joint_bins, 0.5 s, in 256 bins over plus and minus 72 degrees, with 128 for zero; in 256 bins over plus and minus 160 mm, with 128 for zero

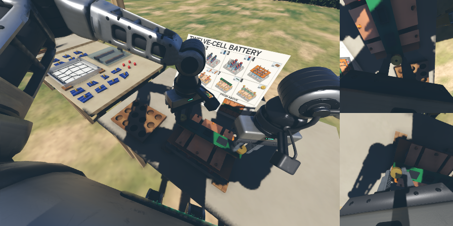R joints 103 47 -103 135 -86 81 -103, 300 -142 125, 0 0 -100, -17 98 0, 29. L joints 109 23 -110 112 102 -72 127, 364 48 125, 0 0 -100, -68 74 0, 29. Torso joints 429. Base. Head 16 50. Camera 114 22 447, 61 18 -77, 28 -96 0

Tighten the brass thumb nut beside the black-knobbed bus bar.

131 127 125 128 129 126 228 40 123 130 133 128 125 123 30 40 127 128 128 128 128 128
